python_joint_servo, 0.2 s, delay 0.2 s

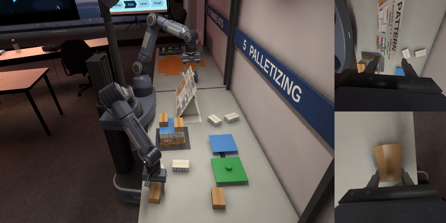R joints 67 41 15 92 -37 36 -120, 308 -570 24, 0 0 -100, -100 -2 0, 54. L joints -24 24 6 88 -20 79 -44, 435 75 362, 0 0 -100, 98 18 0, 66. Torso joints 583. Base. Camera 530 -1178 919, -18 80 -57, 98 17 -7
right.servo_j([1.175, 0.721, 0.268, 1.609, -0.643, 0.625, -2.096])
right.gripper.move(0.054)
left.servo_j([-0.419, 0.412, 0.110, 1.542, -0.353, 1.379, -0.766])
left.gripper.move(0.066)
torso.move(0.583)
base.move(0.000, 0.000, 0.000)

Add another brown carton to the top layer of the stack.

right.servo_j([1.156, 0.588, 0.286, 1.683, -0.595, 0.681, -2.043])
right.gripper.move(0.044)
left.servo_j([-0.419, 0.411, 0.110, 1.543, -0.353, 1.378, -0.767])
